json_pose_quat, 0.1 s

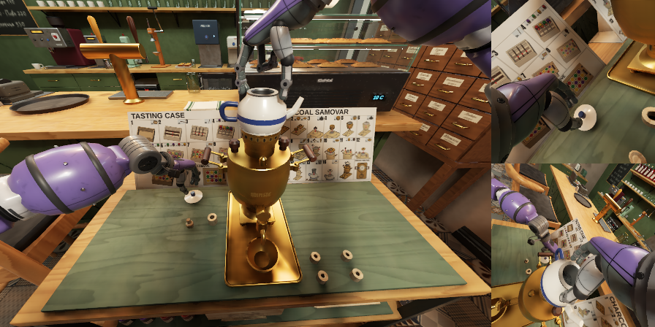R 531 -92 402, -1 0 -100, 68 73 0, 73, tips 15 3 124, 24 91 125, 6 91 125, -10 40 61. L 622 121 76, 0 0 -100, -89 46 0, 31, tips 15 -24 124, 23 -70 125, 6 -69 125, -10 -40 66. Base. Head -8 37. Camera 195 -12 479, 79 -11 -60, -14 -99 0
{"right": {"position": [0.531, -0.092, 0.402], "rotation": [0.004, -0.364, -0.931, 0.001], "gripper": 0.073, "thumb": [0.015, 0.003, 0.124], "index": [0.024, 0.091, 0.125], "middle": [0.006, 0.091, 0.125], "ring": [-0.010, 0.040, 0.061]}, "left": {"position": [0.622, 0.121, 0.076], "rotation": [0.001, -0.518, 0.856, 0.002], "gripper": 0.031, "thumb": [0.015, -0.024, 0.124], "index": [0.023, -0.070, 0.125], "middle": [0.006, -0.069, 0.125], "ring": [-0.010, -0.040, 0.066]}, "base": [0.000, 0.000, 0.000], "head": [-0.139, 0.647]}

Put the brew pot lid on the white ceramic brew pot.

{"right": {"position": [0.531, -0.092, 0.406], "thumb": [0.015, 0.002, 0.124], "ring": [-0.010, 0.040, 0.065]}, "left": {"position": [0.622, 0.121, 0.072], "middle": [0.006, -0.070, 0.125], "ring": [-0.010, -0.040, 0.065]}}
